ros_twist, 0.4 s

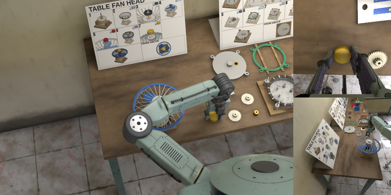R 608 -113 23, 0 0 -100, 0 -100 0, 42. Base. Camera -34 299 1488, 47 -9 -88, -22 -97 -2

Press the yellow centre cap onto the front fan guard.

twist: {linear: {x: 0.000, y: 0.000, z: 0.046}, angular: {x: 0.00, y: 0.00, z: 0.00}}
gripper: {position: 0.034}
cmd_vel: {linear: {x: 0.000, y: 0.000}, angular: {z: 0.000}}
